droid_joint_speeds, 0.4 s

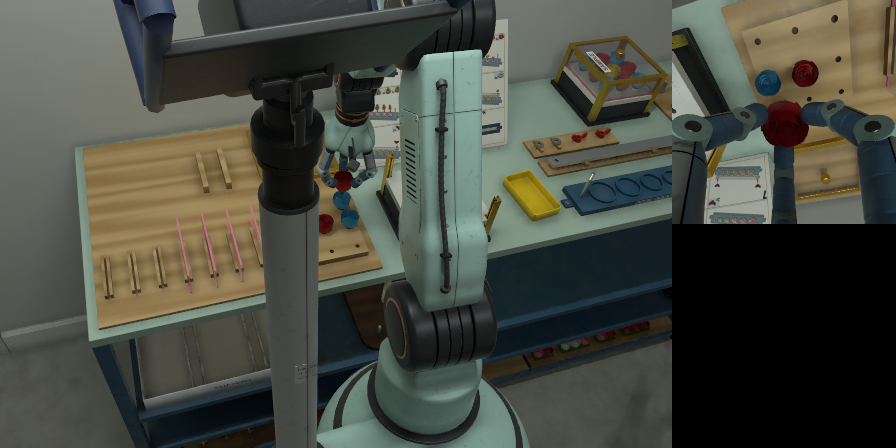R joints 5 15 117 2 40 -50, 404 -34 177, 0 1 -100, 72 69 1, 30, tips 0 -23 146, 21 12 146, -19 11 146. Torso joints 272. Base. Camera -389 317 1030, 60 -26 -75, -32 -94 7

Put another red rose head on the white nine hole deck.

[0.44, 0.03, -0.10, 0.09, 0.08, -0.50, 0.89, 0.000, 0.000, 0.000, 0.000, 0.000, 0.000, -0.002, -0.001, 0.001, 0.000, 0.000, 0.000, 0.000]
